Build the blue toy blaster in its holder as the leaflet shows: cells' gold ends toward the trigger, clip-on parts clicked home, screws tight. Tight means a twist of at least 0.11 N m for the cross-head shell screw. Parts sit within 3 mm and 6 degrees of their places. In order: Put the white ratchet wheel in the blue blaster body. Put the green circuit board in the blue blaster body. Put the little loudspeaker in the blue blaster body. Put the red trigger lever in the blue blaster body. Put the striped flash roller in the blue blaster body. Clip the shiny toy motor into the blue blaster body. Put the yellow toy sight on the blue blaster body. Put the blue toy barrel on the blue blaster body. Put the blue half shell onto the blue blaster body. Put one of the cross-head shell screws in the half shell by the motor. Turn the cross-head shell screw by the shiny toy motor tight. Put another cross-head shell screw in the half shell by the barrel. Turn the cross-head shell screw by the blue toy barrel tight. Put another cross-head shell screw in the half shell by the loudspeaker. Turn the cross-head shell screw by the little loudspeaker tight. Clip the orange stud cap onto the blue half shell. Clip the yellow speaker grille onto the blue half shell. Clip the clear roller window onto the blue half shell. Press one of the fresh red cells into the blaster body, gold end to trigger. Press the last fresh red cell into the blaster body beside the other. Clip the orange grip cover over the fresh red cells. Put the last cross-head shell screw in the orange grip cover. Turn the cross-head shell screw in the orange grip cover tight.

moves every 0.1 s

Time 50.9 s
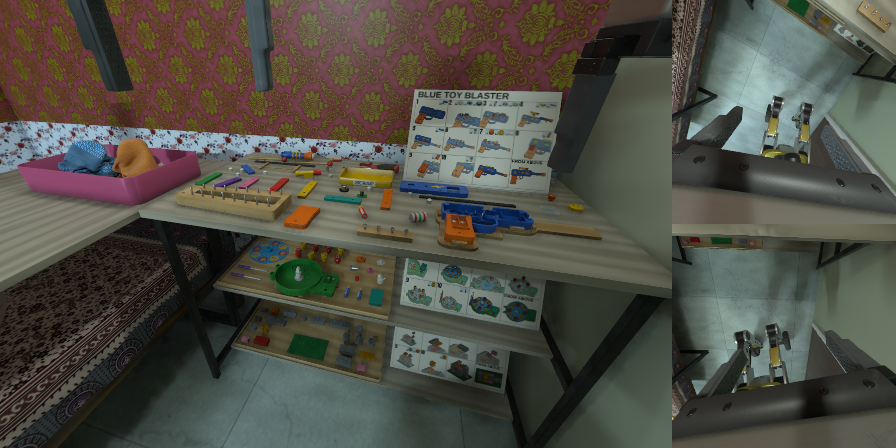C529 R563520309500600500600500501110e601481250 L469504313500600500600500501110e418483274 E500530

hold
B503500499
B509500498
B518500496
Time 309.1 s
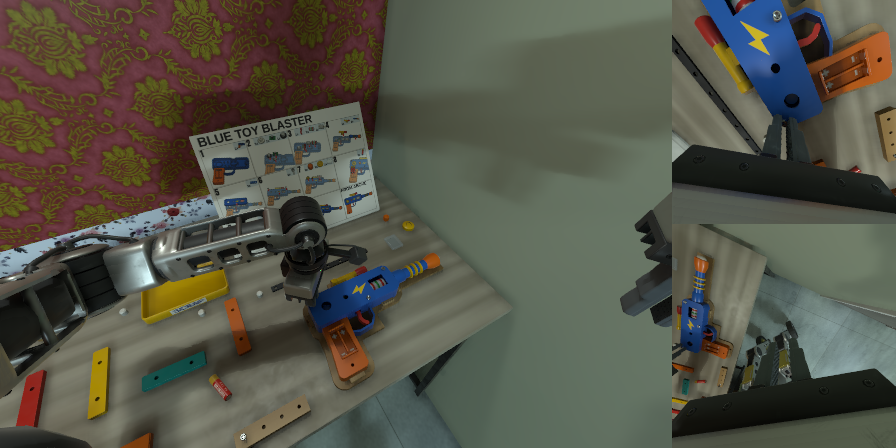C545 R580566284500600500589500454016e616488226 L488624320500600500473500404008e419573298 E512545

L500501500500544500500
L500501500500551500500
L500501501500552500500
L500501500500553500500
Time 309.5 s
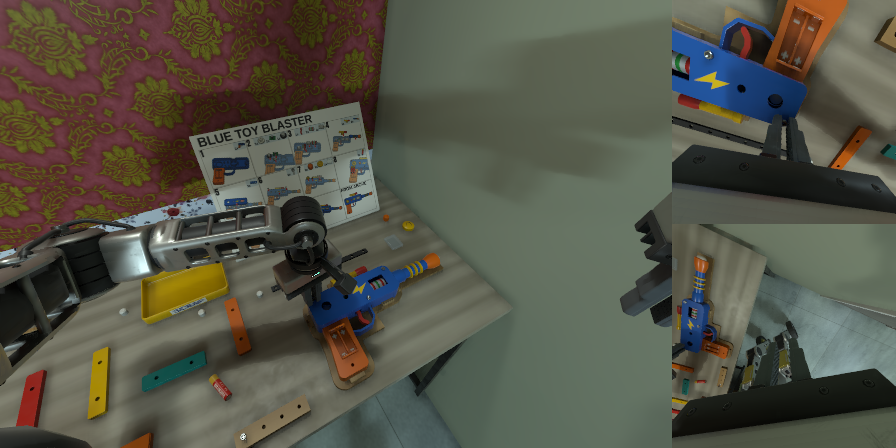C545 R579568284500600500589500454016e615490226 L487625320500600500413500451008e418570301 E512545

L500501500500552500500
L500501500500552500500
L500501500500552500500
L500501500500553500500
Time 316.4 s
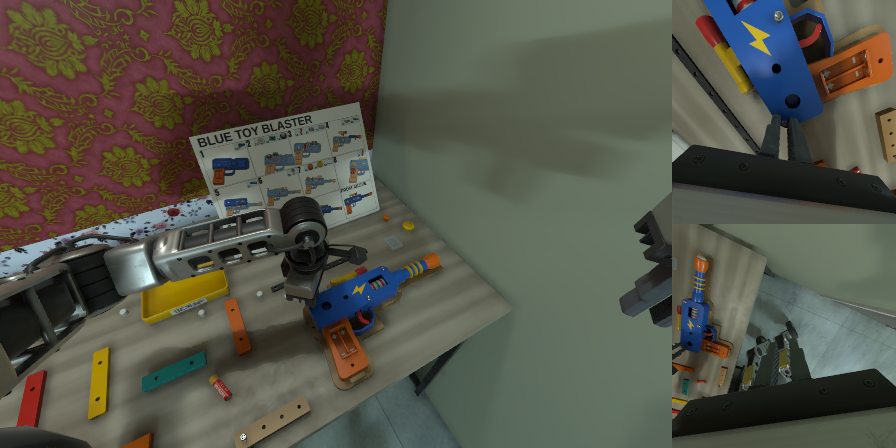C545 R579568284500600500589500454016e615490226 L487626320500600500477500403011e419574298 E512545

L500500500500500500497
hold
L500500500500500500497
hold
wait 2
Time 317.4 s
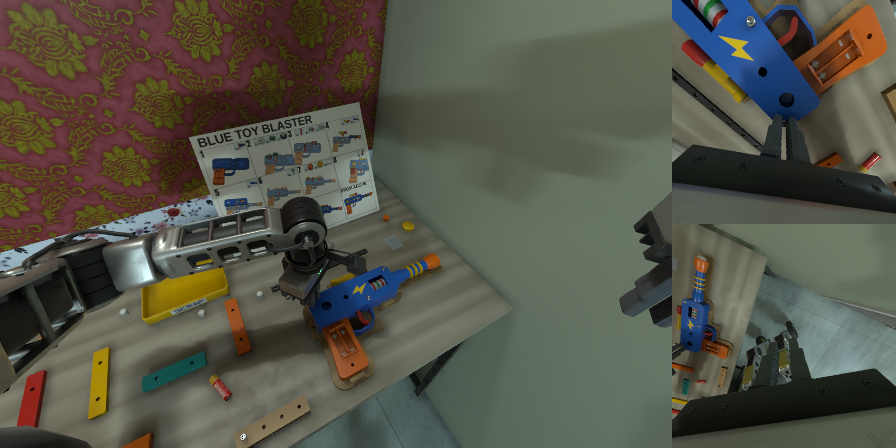C545 R579568284500600500589500454016e615490226 L487626320500600500447500415008e418572299 E512545

L500501500500552500500
L500501500500552500500
L499501500500553500500
L499501499500553500500
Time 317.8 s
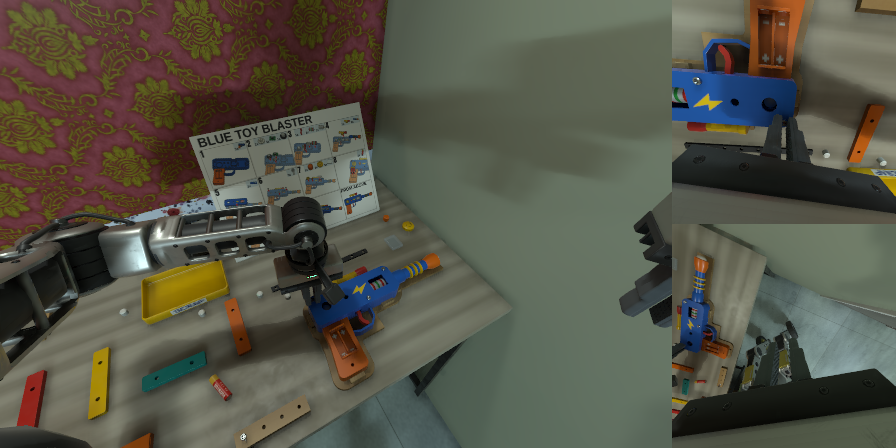C545 R579568284500600500589500454016e615490226 L487626320500600500402500479008e417567302 E512545

L499501499500552500500
L500501500500552500500
L500501500500552500500
L500501500500552500500
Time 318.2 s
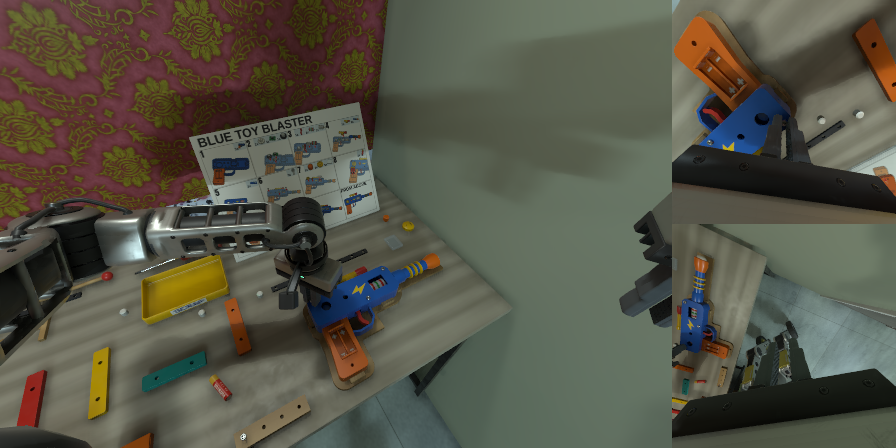C545 R579568284500600500589500454016e615490226 L487626320500600500416500555008e417563305 E512545

L500501500500553500500e500488506
L500501500500553500500e501488506
L500501500500552500500e501490505
L500501500500552500500
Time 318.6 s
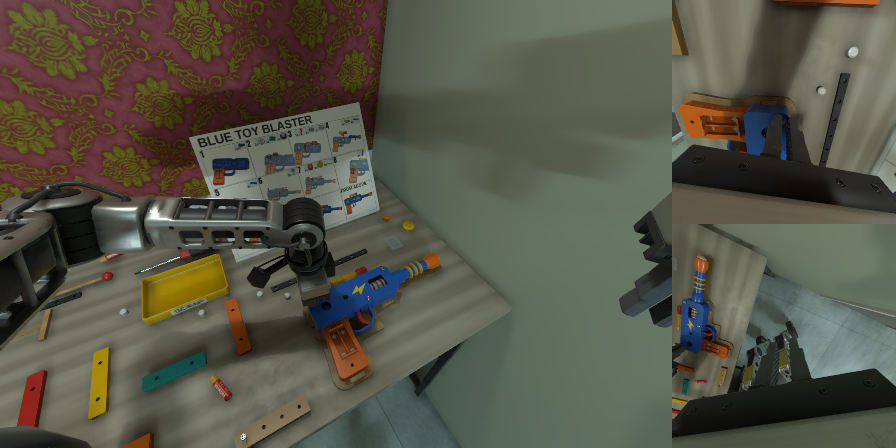C545 R579568284500600500589500454016e615490226 L487626320500600500481500598008e417558307 E512545

L500501500500552500500
L500501500500552500500
L501501500500553500500
L500501500500553500500
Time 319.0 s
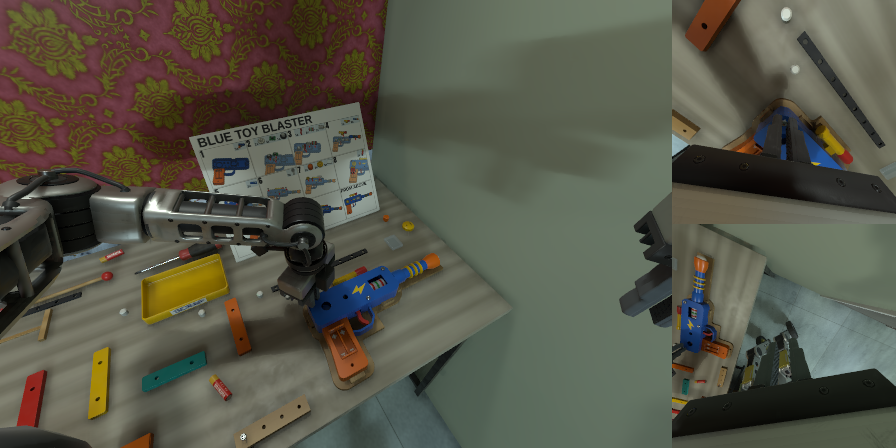C545 R579568284500600500589500454016e615490226 L487626320500600500557500582008e418555309 E512545

L500501500500552500500
L500501500500552500500
L501501500500553500500
L501501500500553500500
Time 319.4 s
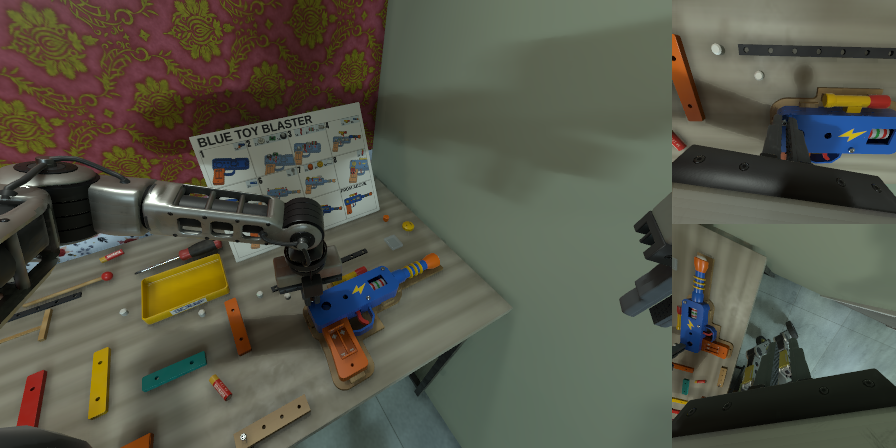C545 R579568284500600500589500454016e615490226 L487626320500600500599500516008e418551310 E512545

L501500500500552500500
L501500500500552500500
L501500500500553500500
L500500500500553500500
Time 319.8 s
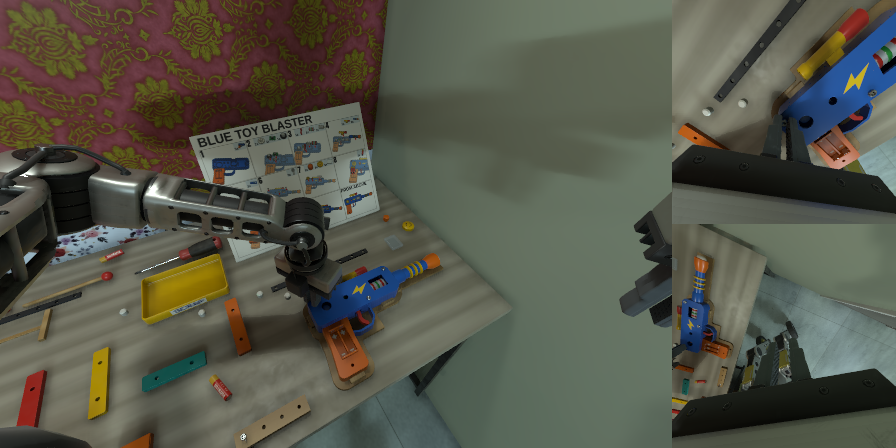C545 R579568284500600500589500454016e615490226 L487626320500600500581500441008e419548311 E512545

L500500501500549500500
L500500501500530500500
hold
hold
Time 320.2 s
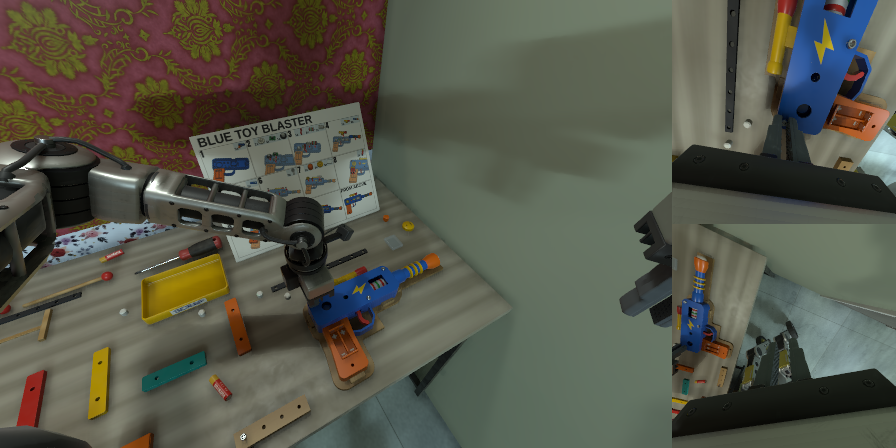C545 R579568284500600500589500454016e615490226 L487626320500600500545500411008e419546312 E512545

L500500500500500500500
hold
L500500500500500500507
hold
hold
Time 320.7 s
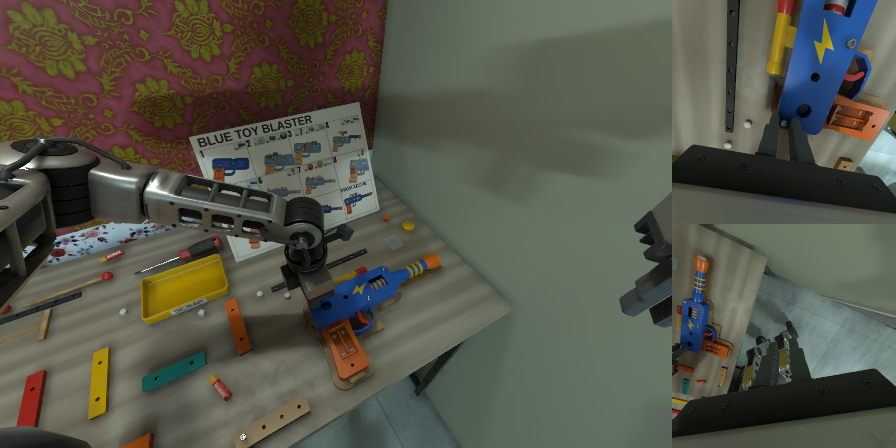C545 R579568284500600500589500454016e615490226 L487626320500600500545500411015e419546312 E512545

hold
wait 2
L501500500500496500500e502497501
L501500500500478500500
L500501500500458500500
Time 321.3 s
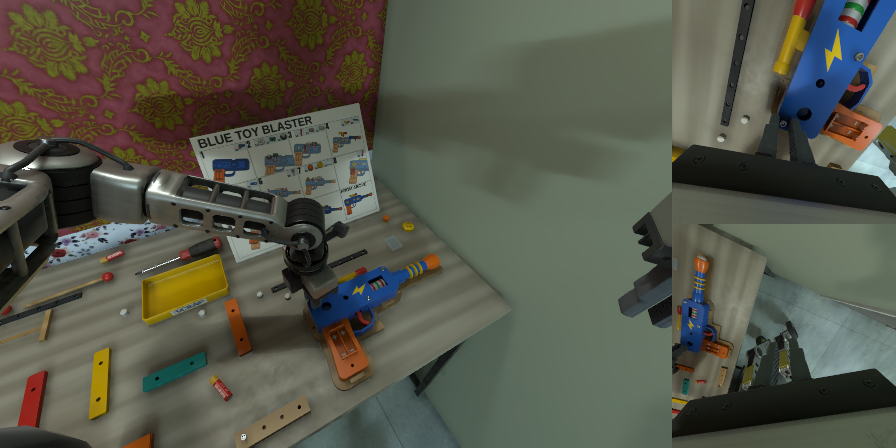C545 R579569284500600500589500454016e615490226 L487626320500600500564500424015e420547312 E512545

L499501500500449500500
L500500500500448500500
L500500500500448500500
L500500499500448501500
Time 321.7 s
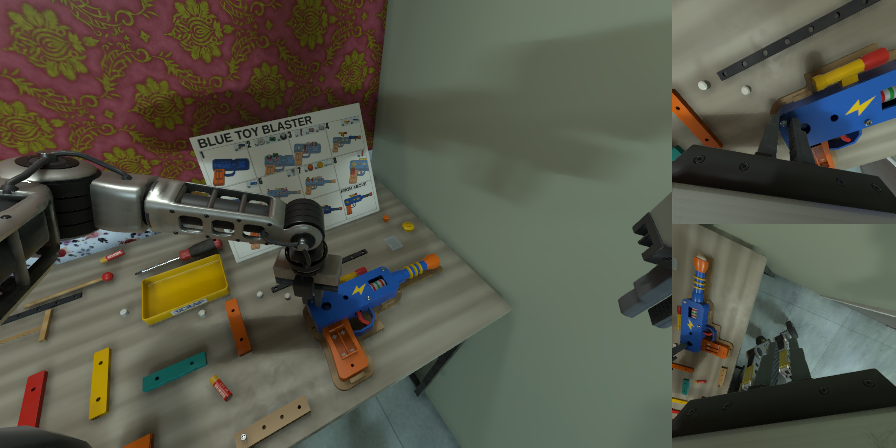C545 R579569284500600500589500454016e615490226 L487626320500600500600500492015e419550310 E512545

L500500500500448500500
L500500500500448500500
L499500500500447500500
L500500500500447500500
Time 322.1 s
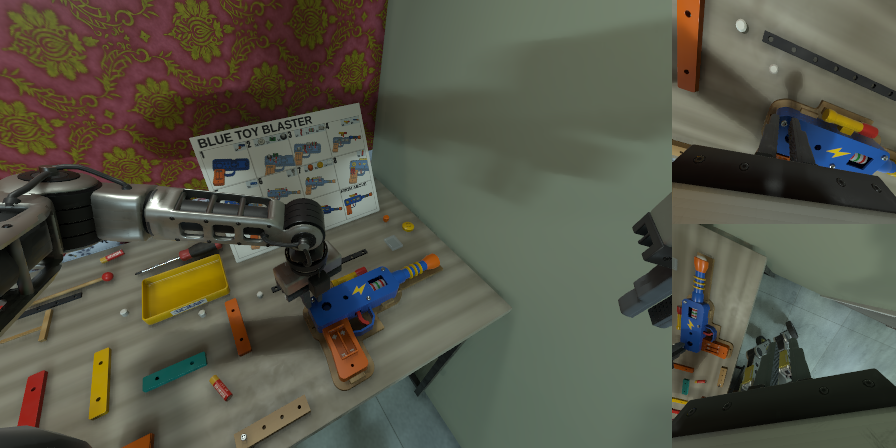C545 R579568284500600500589500454016e615490226 L487626320500600500575500566015e418554309 E512545

L500500500500448500500e499506498
L500500500500448500500e499505498
L500500500500448500500
L499500500500447500500
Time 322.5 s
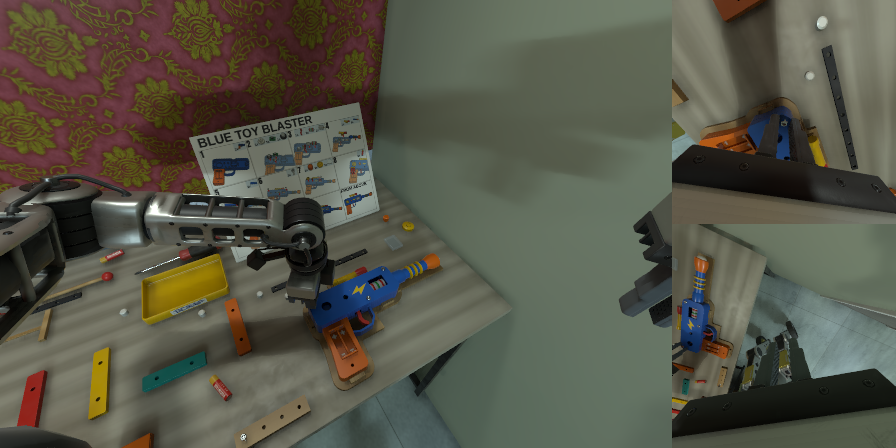C545 R579568284500600500589500454016e615490226 L487626320500600500505500600015e417557308 E512545

L500500500500447500500
L500500500500448500500
L501501500500448500500
L500500500500448500500
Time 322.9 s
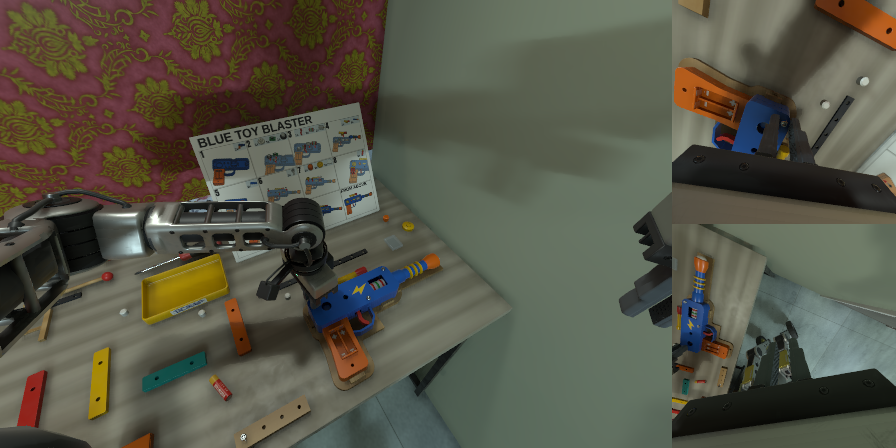C545 R579568284500600500589500454016e615490226 L487626320500600500432501573015e417561305 E512545

L500500500500448500500
L500500500500447501500
L501500500500447501500
L501500500500448500500
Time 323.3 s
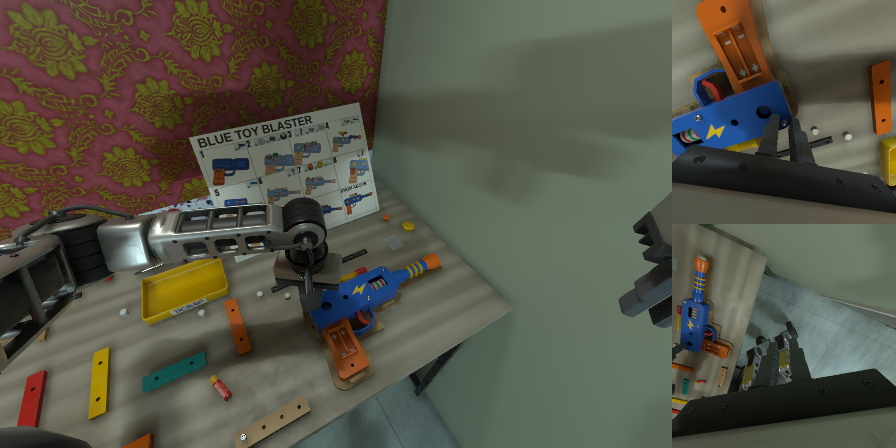C545 R579568284500600500589500454016e615490226 L487626320500600500400500502015e417566303 E512545

L500500499500448500500e500508496
L500500499500448500500
L500500500500448500500
L500501500500448500500
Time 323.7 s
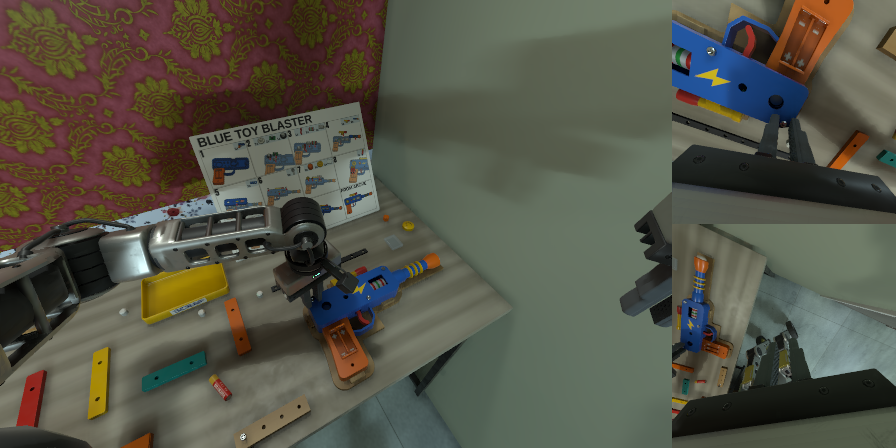C545 R579568284500600500589500454016e615490225 L487626320500600500428500430015e417570301 E512545

L500501500500448500500
L500500500500451501500
L500500500500469501500
hold
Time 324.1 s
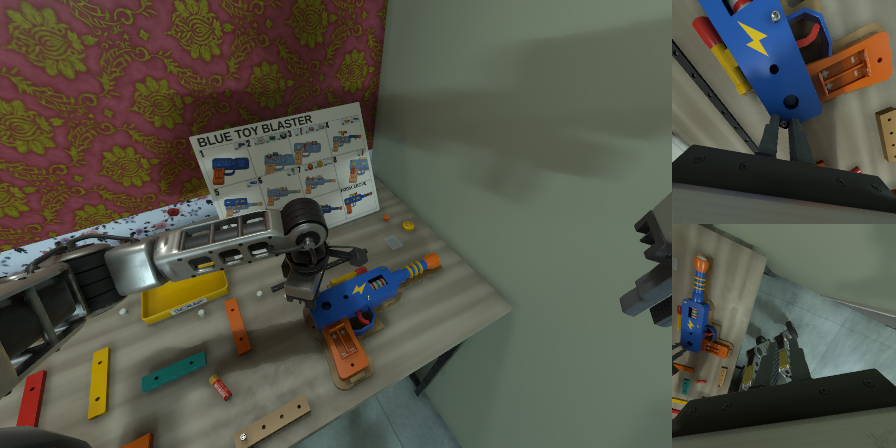C545 R579568284500600500589500454016e615490225 L487626320500600500477500403015e419574298 E512545

hold
hold
L500500500500500500496
hold
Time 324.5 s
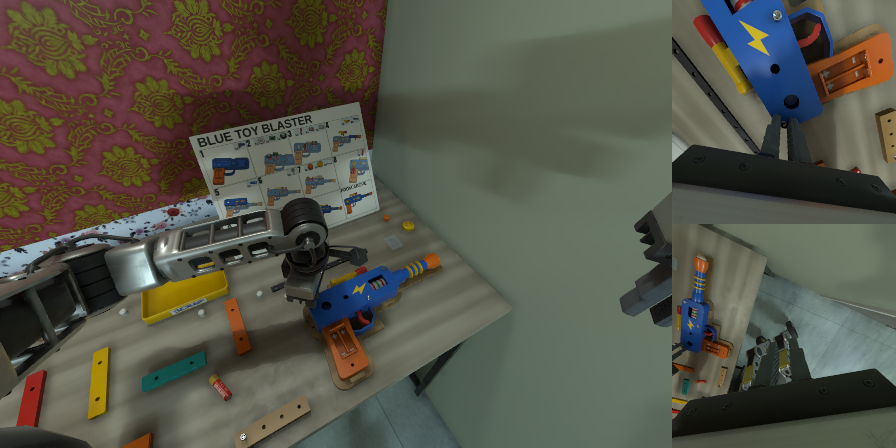C545 R579568284500600500589500454016e615490225 L487626320500600500477500403011e419574298 E512545

L500500500500500500497
hold
L500500500500500500497
hold
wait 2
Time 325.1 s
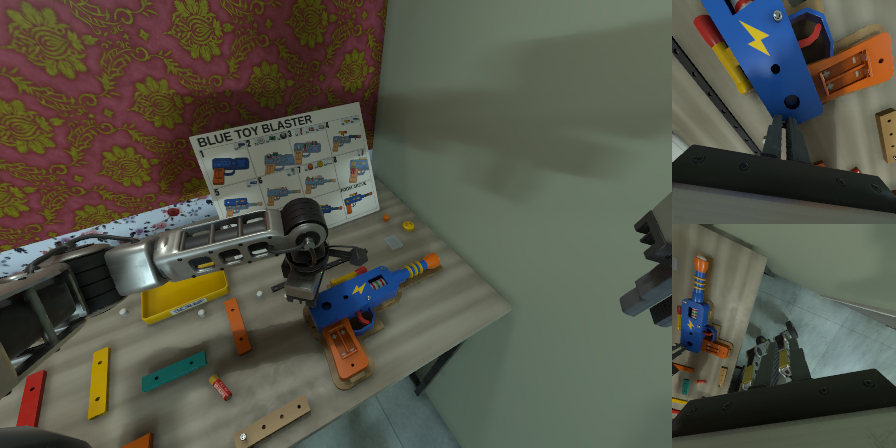C545 R579568284500600500589500454016e615490225 L487626320500600500477500403008e419574298 E512545

L500500500500512500500
L500500500500533500500
L500500500500548500500
L500500500500552500500
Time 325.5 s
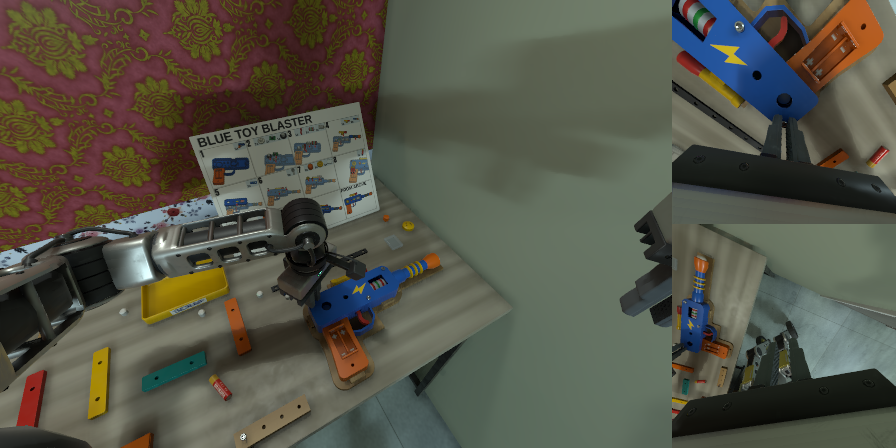C545 R579568284500600500589500454016e615490226 L487626320500600500439500421008e418572300 E512545

L500500500500552500500
L500500500500552500500
L500500500500553500500
L500500501500553500500
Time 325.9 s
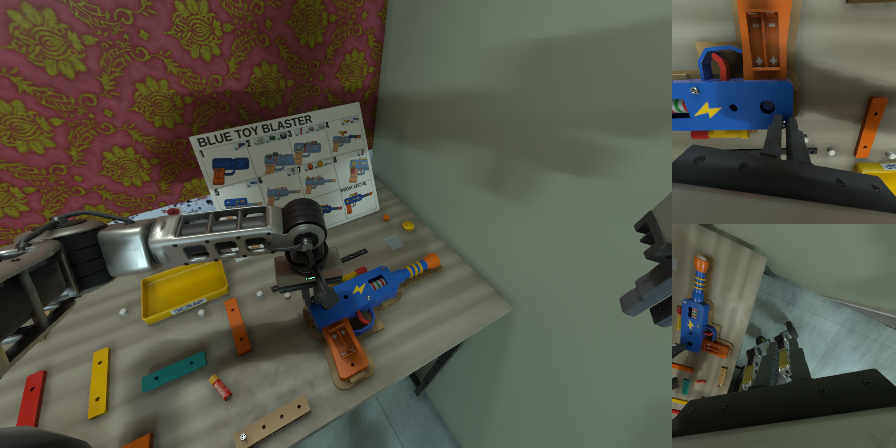C545 R579568284500600500589500454016e615490226 L487626320500600500401500489008e417567303 E512545

L501500501500552500500
L501500500500552500500
L500500500500552500500
L500500500500553500500e500487506
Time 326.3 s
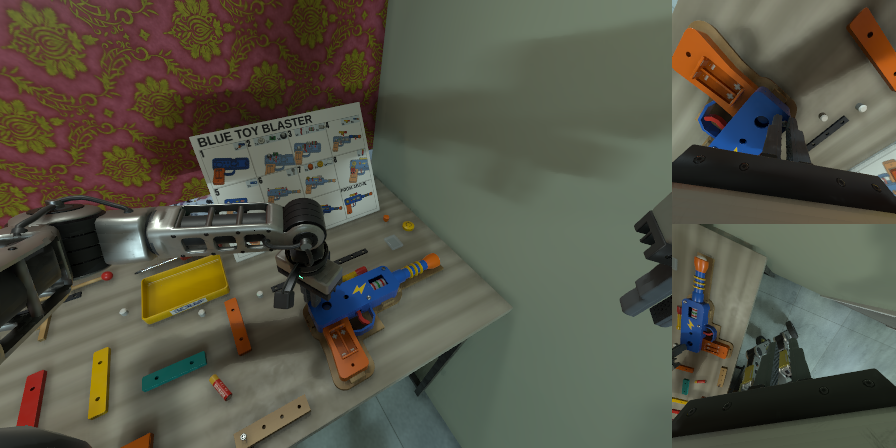C545 R579568284500600500589500454016e615490226 L487626320500600500422500563008e417563305 E512545

L500500501500553500500
L500500501500552500500
L500500500500552500500
L500500500500552500500
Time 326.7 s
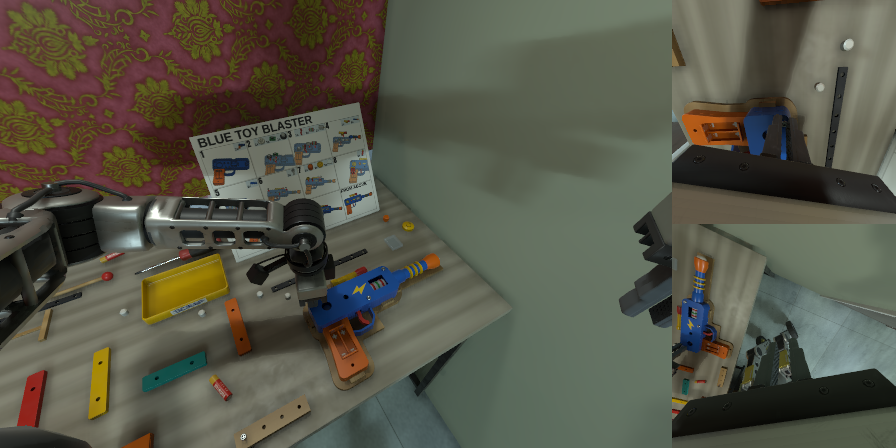C545 R579568284500600500589500454016e615490226 L487626320500600500491500600008e417558307 E512545

L500500500500552500500
L500500500500553500500
L500500500500553500500
L500499500500552500500
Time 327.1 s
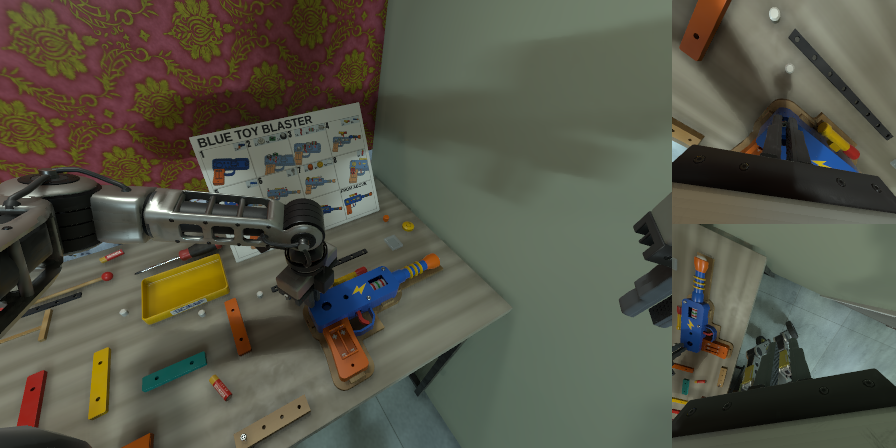C545 R579568284500600500589500454016e615490226 L487626320500600500565500576008e418554309 E512545

L500499500500552500500
L500500500500552500500
L500500500500553500500
L500499500500553500500
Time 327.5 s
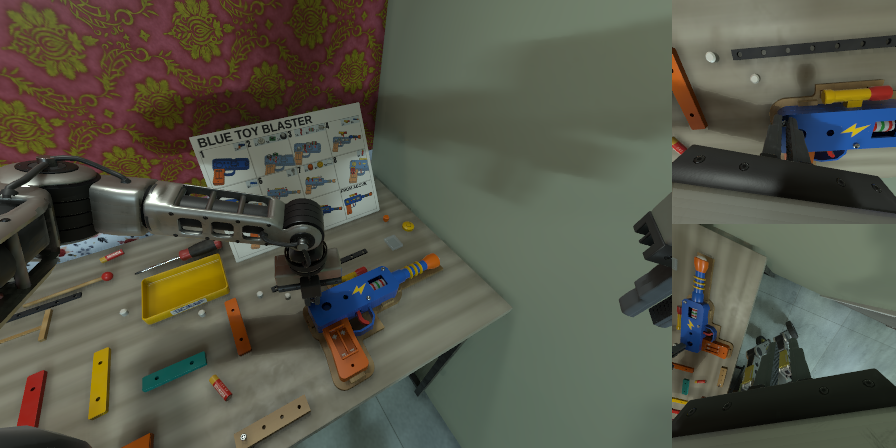C545 R579568284500600500589500454016e615490226 L487626320500600500600500506008e418551310 E512545

L500499500500552501500
L501500500500552500500
L501500500500552500500
L500500500500552500500e504489504
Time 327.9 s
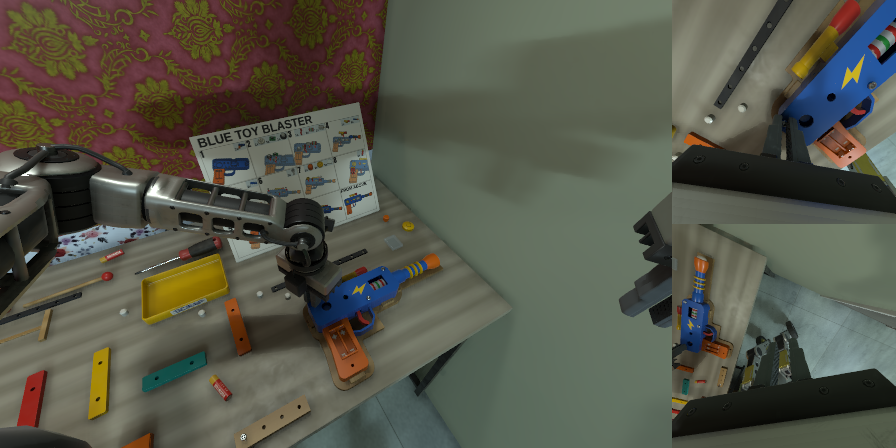C545 R579568284500600500589500454016e615490226 L487626320500600500575500433008e419548311 E512545

L500499500500541500500
L500499500500520500500
L500500500
hold
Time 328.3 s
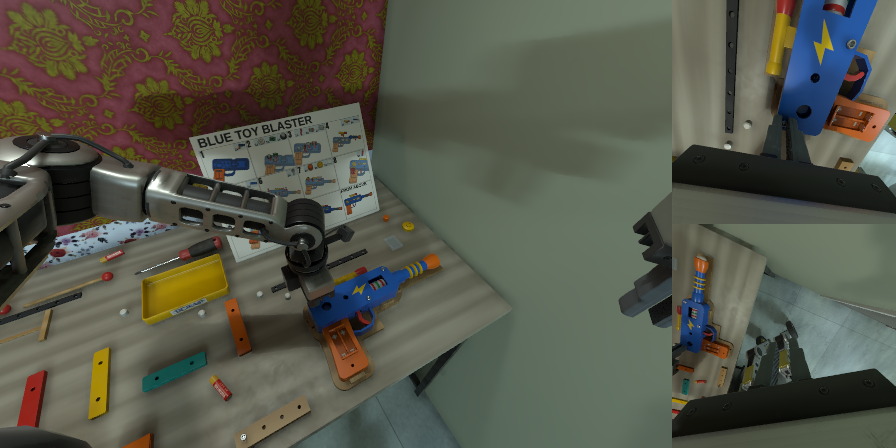C545 R579568284500600500589500454016e615490226 L487626320500600500545500411008e420546312 E512545

hold
L500500500500500500507
hold
hold
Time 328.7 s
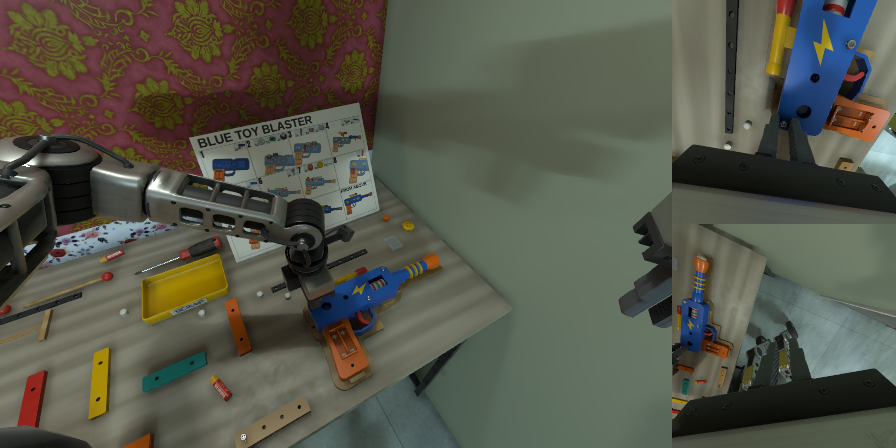C545 R579568284500600500589500454016e615490226 L487626320500600500545500411015e420546312 E512545

hold
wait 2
L500500500500493500500
L500500500500473500500
L499500500500455500500
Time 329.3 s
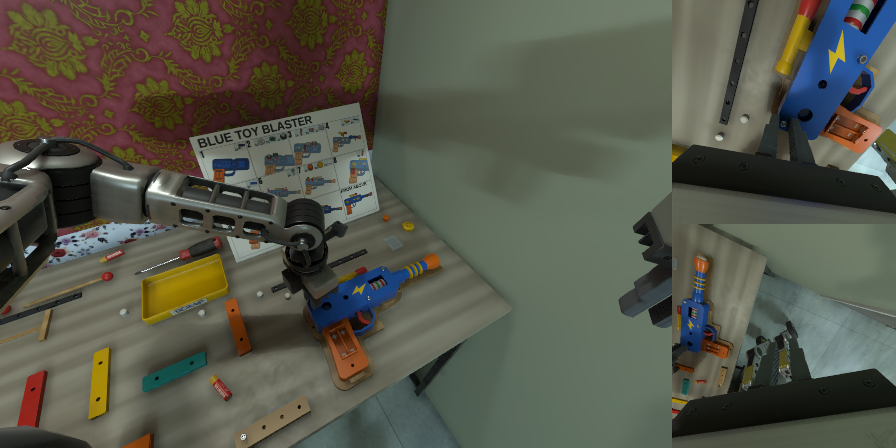C545 R579568284500600500589500454016e615490226 L487626320500600500567500426015e420547312 E512545

L499500500500449500500
L500500500500448500500
L500500500500448500500
L500500500500448500500
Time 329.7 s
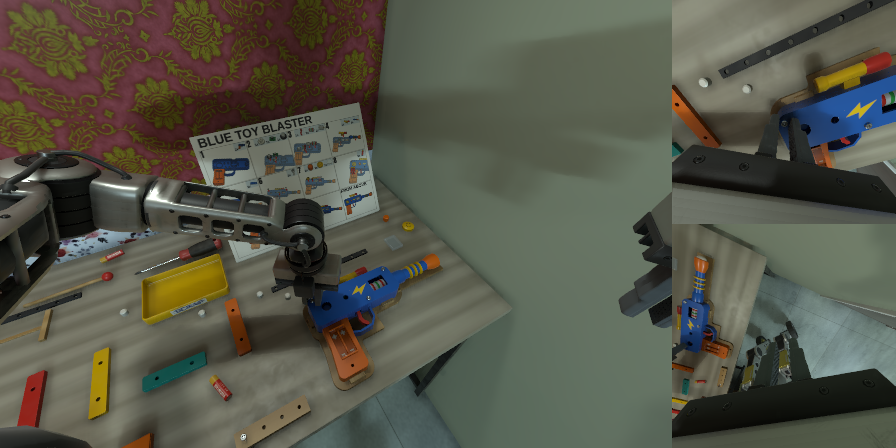C545 R579568284500600500589500454016e615490226 L487626320500600500600500496015e419550310 E512545

L500500500500447500500
L501500500500447500500
L500500500500448500500
L500500500500448500500
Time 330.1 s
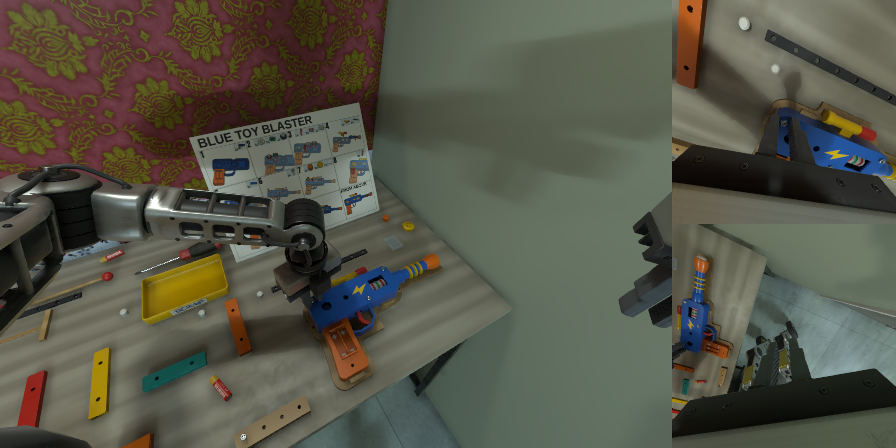C545 R579568284500600500589500454016e615490226 L487626320500600500573500569015e418554309 E512545

L500500500500448500500e499506498
L500500500500448500500e499505498
L500500499500447500500
L500500499500447500500
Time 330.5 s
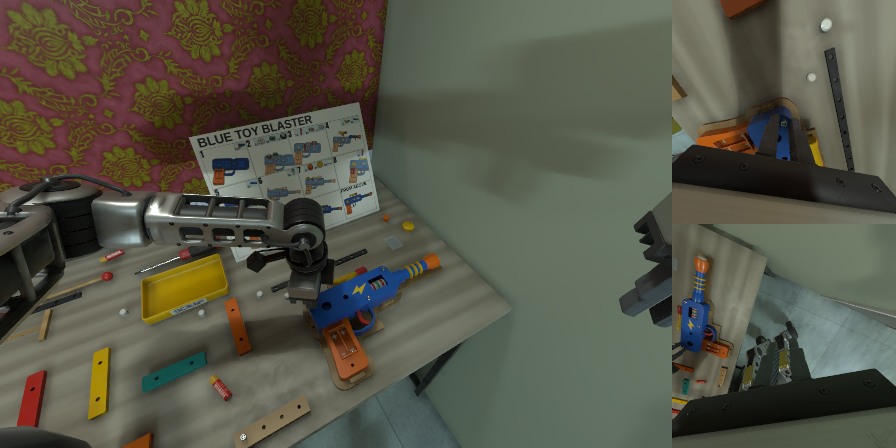C545 R579568284500600500589500454016e615490226 L487626320500600500501500600015e417557308 E512545

L500500500500448500500
L500500501500448500500
L500500500500448500500
L500500500500448500500
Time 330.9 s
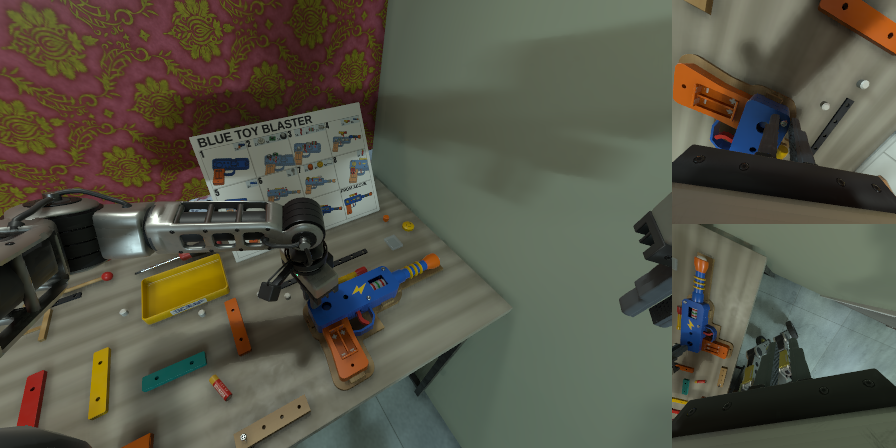C545 R579568284500600500589500454016e615490226 L487626320500600500430500571015e417561306 E512545

L500500500500447500500
L500500500500447500500
L500500500500448500500
L500501500500448501500
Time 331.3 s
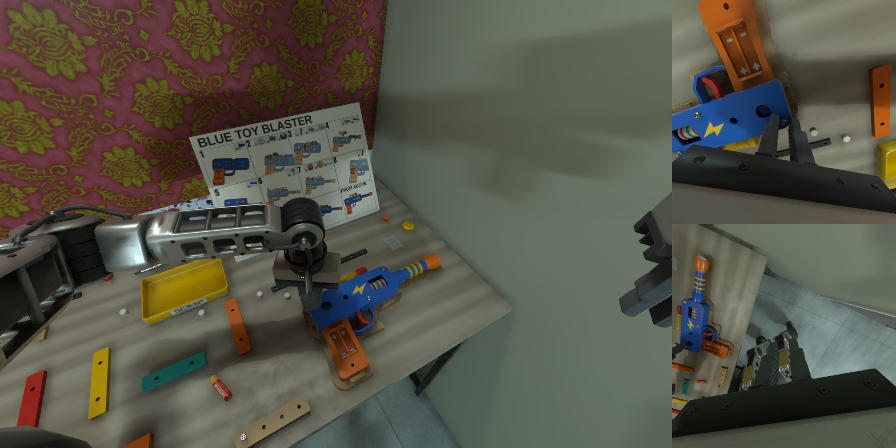C545 R579568284500600500589500454016e615490226 L487626320500600500400500499015e417566303 E512545

L501501500500448501500
L500500500500448500500e501508496
L500499500500447500500
L500500500500447500500
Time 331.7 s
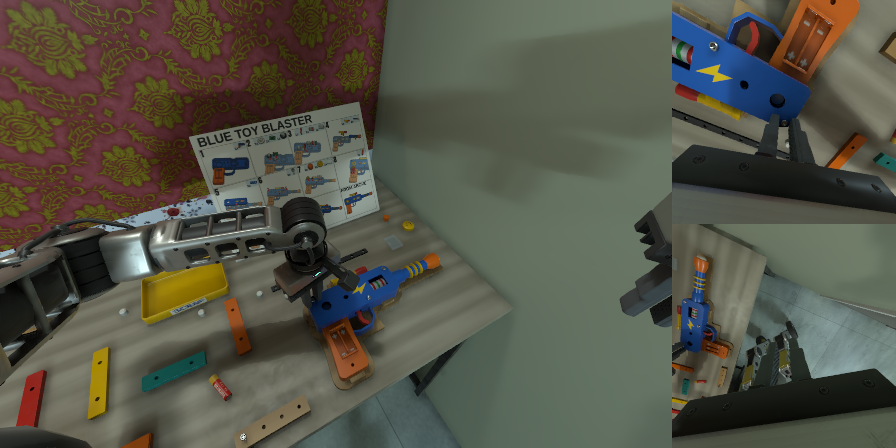C545 R579568284500600500589500454016e615490225 L487626320500600500431500427015e417570301 E512545

L500500499500448500500
L500500499500455500500
L500500500500474500500
hold
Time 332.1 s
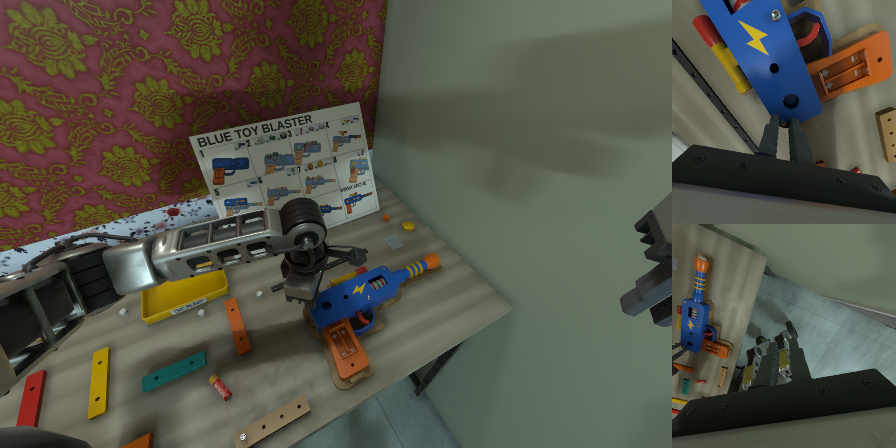C545 R579568284500600500589500454016e615490225 L487626320500600500477500403015e418574298 E512545

hold
L500500500500500500496
hold
hold
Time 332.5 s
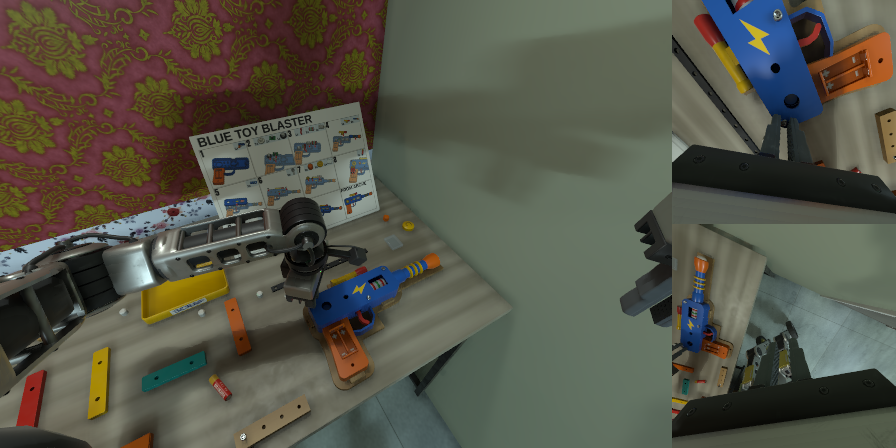C545 R579568284500600500589500454016e615490225 L487626320500600500478500403011e418574298 E512545

L500500500500501500497
hold
L500500500500500500497
hold
hold
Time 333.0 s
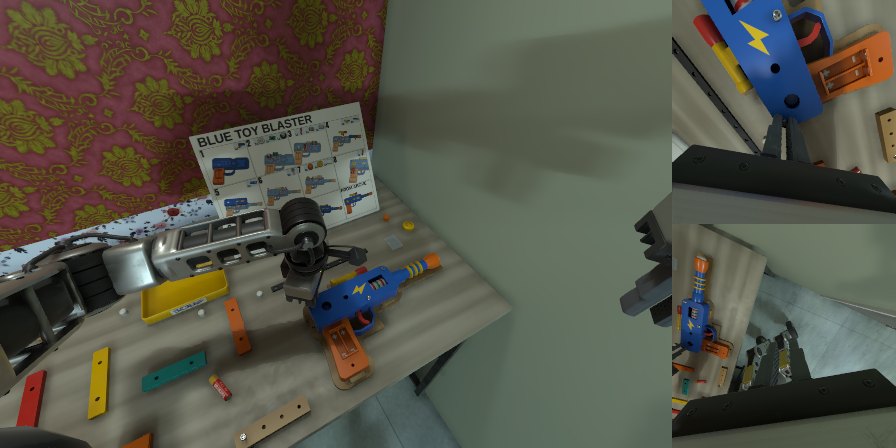C545 R579568284500600500589500454016e615490225 L487626320500600500477500403008e418574298 E512545

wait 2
L501501500
L501501500500516500500
L500501500500538500500
L500501500500549500500
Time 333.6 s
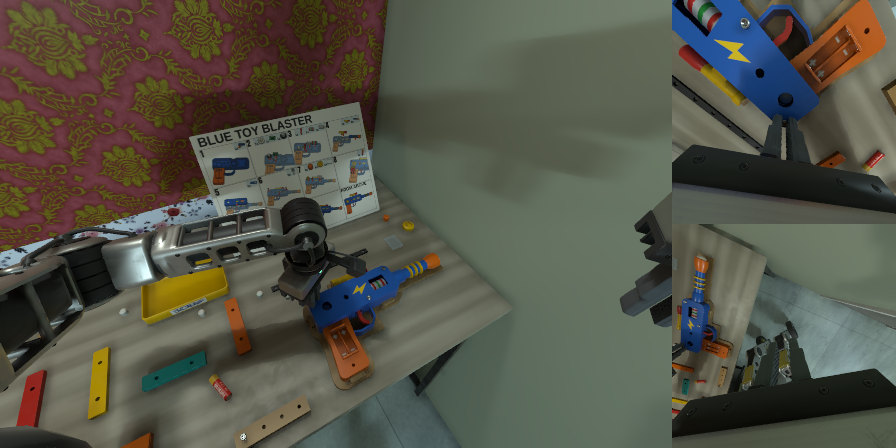C545 R579568284500600500589500454016e615490226 L487626320500600500443500418008e418572299 E512545

L500501500500552500500
L500501500500552500500
L500501500500552500500
L500501500500553500500
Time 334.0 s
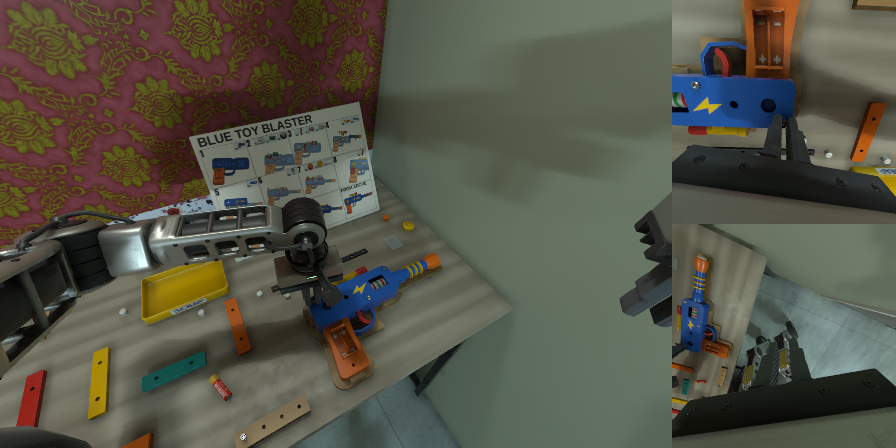C545 R579568284500600500589500454016e615490226 L487626320500600500402500482008e417568302 E512545

L499501500500553500500
L499501500500552500500
L500501500500552500500e499487506
L500501500500552500500
